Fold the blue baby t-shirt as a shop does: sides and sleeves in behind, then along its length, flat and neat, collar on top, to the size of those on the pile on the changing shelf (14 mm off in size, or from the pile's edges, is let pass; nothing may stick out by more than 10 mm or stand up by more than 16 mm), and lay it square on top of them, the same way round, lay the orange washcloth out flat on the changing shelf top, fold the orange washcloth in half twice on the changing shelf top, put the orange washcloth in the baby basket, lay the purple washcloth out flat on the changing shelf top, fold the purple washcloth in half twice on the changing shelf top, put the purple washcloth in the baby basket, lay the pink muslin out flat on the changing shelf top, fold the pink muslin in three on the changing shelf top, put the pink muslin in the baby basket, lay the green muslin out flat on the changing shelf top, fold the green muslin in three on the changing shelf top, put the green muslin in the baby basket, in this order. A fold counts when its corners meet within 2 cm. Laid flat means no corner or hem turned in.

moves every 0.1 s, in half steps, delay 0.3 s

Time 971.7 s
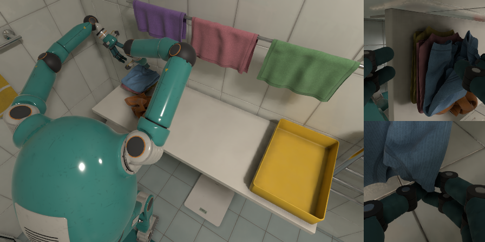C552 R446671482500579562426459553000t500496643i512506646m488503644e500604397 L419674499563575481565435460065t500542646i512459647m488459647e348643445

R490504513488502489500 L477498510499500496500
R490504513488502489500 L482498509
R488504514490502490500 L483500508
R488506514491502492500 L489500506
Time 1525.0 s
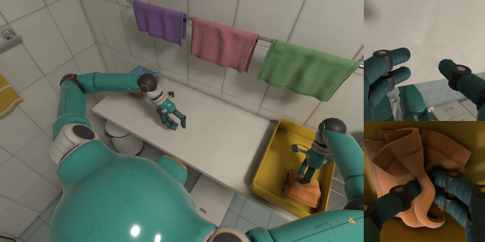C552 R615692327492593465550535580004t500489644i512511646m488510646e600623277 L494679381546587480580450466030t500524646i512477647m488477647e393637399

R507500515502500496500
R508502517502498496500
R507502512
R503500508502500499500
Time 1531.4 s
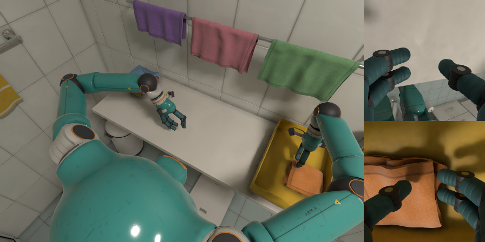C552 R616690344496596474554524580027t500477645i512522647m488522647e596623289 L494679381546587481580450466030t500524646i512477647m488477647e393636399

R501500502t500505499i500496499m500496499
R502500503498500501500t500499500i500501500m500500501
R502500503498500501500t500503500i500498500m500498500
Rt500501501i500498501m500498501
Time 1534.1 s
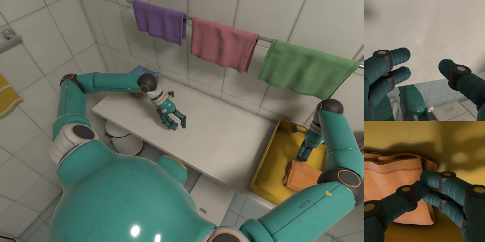C552 R619689346494596471554527580000t500497643i512504645m488504645e594624295 L494679381546587481580450466030t500524646i512477647m488477647e393636399

Rm500495498
hold
R498498497503500500500t500504498i500496499m500497499
R493492491507500499500t500498500i500501500m500502500
R490490487509500498500t500489502i500509501m500509501
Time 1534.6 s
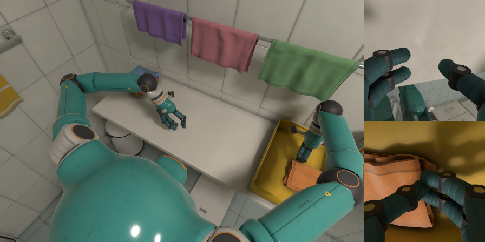C552 R619690346494596471554527580000t500497643i512504645m488504645e594625295 L494679381546587481580450466030t500524646i512477647m488477647e393636399

R490492487510502500500t500485502i500514501m500513501
R490496490510502500500t500490502i500510501m500509501
R492498493510502500500t500489501i500512501m500512501
R496500495508500501500t500492500
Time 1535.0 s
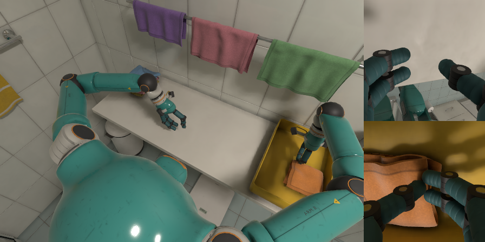C552 R617689344495597476554523581001t500490644i512508646m488509646e596624289 L494679381546587481579450466030t500524645i512477647m488477647e393636399

R498504497506500501500
R499510498
R500516500502500499500
R500518500
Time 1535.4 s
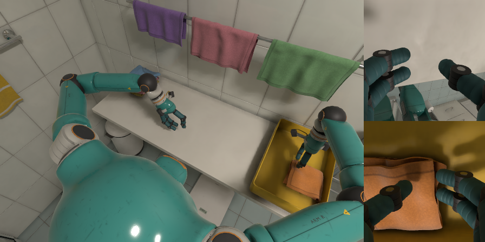C552 R616689343495598483555517582028t500477645i512522647m488522647e599623282 L494679381546587481580450466030t500524646i512477647m488477647e393636399

R500516500
R500510500t500502499i500498499m500498499
R501504502t500506499i500494499m500495499
R501502502498500501500t500509498i500492498m500492498
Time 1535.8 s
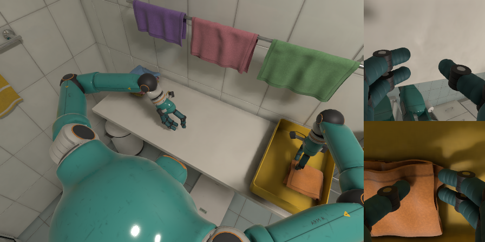C552 R616692343496599484555516582030t500476645i512523647m488523647e599624281 L494679381546587481580450466030t500524646i512477647m488477647e393636399

R502500503497500502500t500509497i500492498m500492498
R502500503496500501500t500508497i500493498m500493498
R501500504496500501500t500506499i500495499m500495499
R501502504497500502500i500496499m500496499
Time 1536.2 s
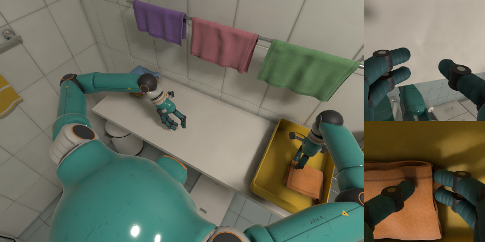C552 R616693343495598482555517582015t500484643i512516645m488516645e599625283 L494679381546587481580450466030t500524645i512477647m488477647e393636399

R502500503497500502500t500503500i500497500m500496500
R501500502497500502500t500504500i500496500m500496500
R501502502t500504499
R501502502498500501500t500505498i500496499m500496499
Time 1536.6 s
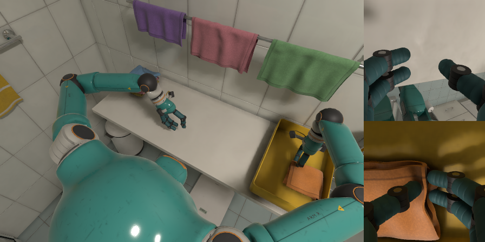C552 R617693344493598480555520581005t500489643i512511644m488512644e598625286 L494679381546587481580450466030t500524646i512477647m488477647e393636399

Ri500495499m500495499
Rt500505498
hold
Rt500506498m500495498
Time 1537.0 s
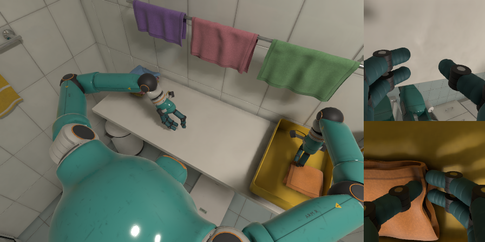C552 R617693344492597479554522581003t500489643i512509645m488510645e597626287 L494679381546587481580450466030t500524645i512477647m488477647e393636399

hold
Ri500496498
hold
hold
Ri500495499
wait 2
R504494502t500507497i500495498m500495498
R505488503
R505488506
R506492508
R507496505
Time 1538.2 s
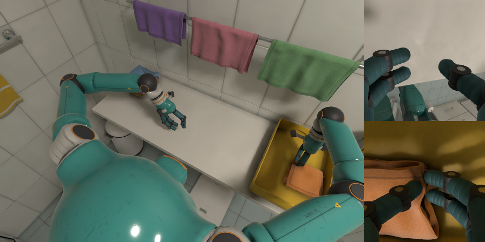C552 R617692344492597479555522581002t500489644i512508645m488510645e597625288 L494679381546587481580450466030t500524645i512477647m488477647e393637399

R507500505
R505502503
R505504503
R505506503
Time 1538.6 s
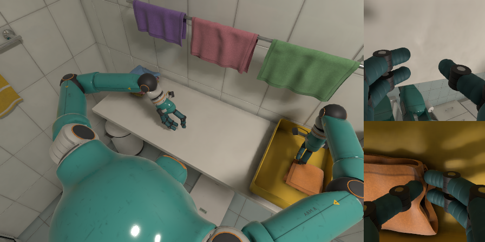C552 R619691346492597479555522581002t500489644i512508645m488510645e596625289 L494679381546587481580450466030t500524645i512477647m488477647e393636399

R505506503
R504504502
hold
hold
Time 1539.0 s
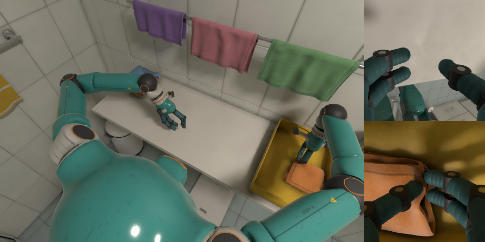C552 R620692346492597479555522581002t500489644i512508645m488510645e595626291 L494679381546587481580450466030t500524646i512477647m488477647e393636399

hold
R501500502497500500500
Rt500504499i500498499m500497499
R500498503t500498501i500504501m500503501
R501496502t500494501i500507501m500506501
R501496502t500493501i500508501m500507501
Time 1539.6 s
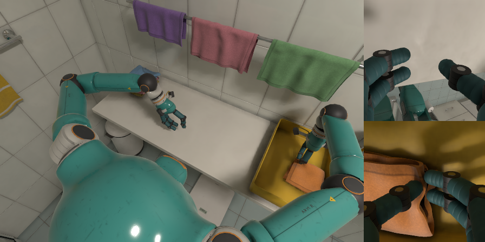C552 R620692347492597478555523581002t500489644i512508645m488510645e595626292 L494679381546587481580450466030t500524646i512477647m488477647e393636399

R501496502498500501500t500492501i500508501m500507501
R498492501t500496501
R498482501504500499500i500502500
R497468500511500494500m500501500
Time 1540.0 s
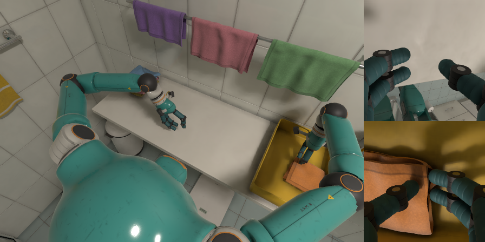C552 R620691347492597477555523581015t500483645i512515647m488515646e594626293 L494679381546587481580450466030t500524646i512477647m488477647e393636399

R496456501512500493500
R491450502512500493500t500498500i500502500m500502500
R482448499512500493500
R470450498512498493500t500496500i500504500m500504500
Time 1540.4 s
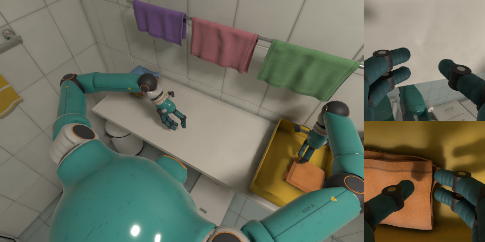C552 R620686347495598481555518581021t500480646i512519647m488519647e597622288 L495679381546587481579450466030t500524646i512477647m488477647e393636399

R454452493512498496500
R440452489512498496500t500497500i500503500m500503500
R432452488512498496500t500496500i500504500m500504500
R424456489512498496500e504468463
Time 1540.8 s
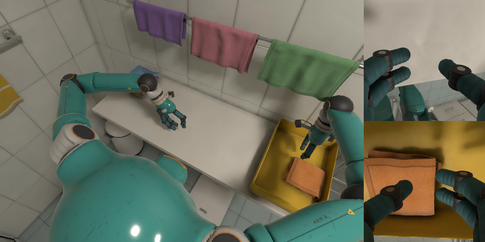C552 R616677347500599489555509583026t500478646i512521647m488521647e599617281 L494679381546587480580450466030t500524646i512477647m488477647e393636399

R424462491512498496500t500496500i500504500m500504500
R428468493512498496500t500497500i500503500m500503500
R433474497510498497500i500503500
R436478500507500499500t500498500m500502500
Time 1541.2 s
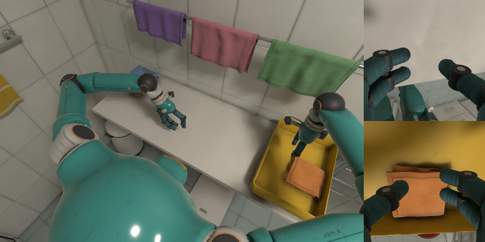C552 R600666345505600500554497584035t500473646i512525647m488525647e601609271 L494679381546587480580450466030t500524646i512477647m488477647e393637399

R438480503506500501500
R438482506506500501500i500501500
R437484507506500498500m500501500
R435486508506500498500t500499500i500501500m500501500
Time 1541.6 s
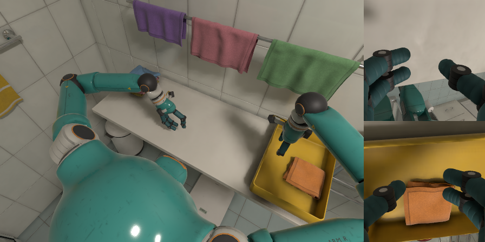C552 R587661345508599507553490584040t500471646i512528647m488528647e600607269 L494679381546587481580450466030t500524645i512477647m488477647e393637399

R436490510507500499500
R442494511507498499500
R464498506
R487498503
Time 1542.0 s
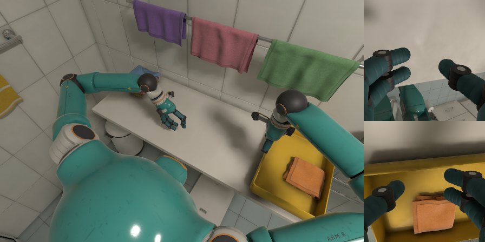C552 R572657347509599512553485584043t500469646i512529647m488529647e599605274 L494679381546587481580450466030t500524645i512477647m488477647e393637399

hold
hold
R503518510495502494500t500497500i500504500m500504500
R503538520488504489500
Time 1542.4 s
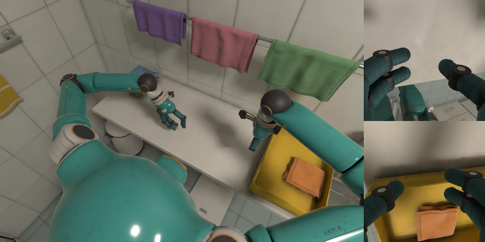C552 R565657348510598515552482584043t500469646i512529647m488529647e598605277 L494679381546587481580450466030t500524646i512477647m488477647e393637399

R503544526487504487500t500489500i500511500m500511500e484508554
R503542526489502486500t500497500i500503500m500503500
R504542525489502486500t500491500i500509500m500509500
R503542523489502486500t500487500i500513500m500513500
